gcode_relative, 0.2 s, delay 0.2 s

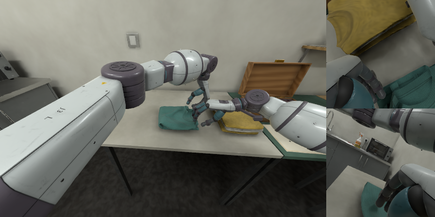R 704 -166 64, -1 52 -85, 22 83 51, 30, tips 22 33 153, 30 83 155, 6 84 155. L 864 -149 64, -1 60 -80, -9 80 60, 30, tips 21 -33 153, 30 -83 154, 6 -84 154. Base. Head 3 35. Camera 266 5 443, 82 4 -57, 5 -100 0

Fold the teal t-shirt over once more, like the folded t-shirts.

T1 G91 G1 X-3.2 Y-5.2 Z8.7 A-3.2 B1.4 C-3.9 S30.0
T2 G91 G1 X0.0 Y-4.8 Z7.7 A-3.8 B0.0 C0.5 S30.5
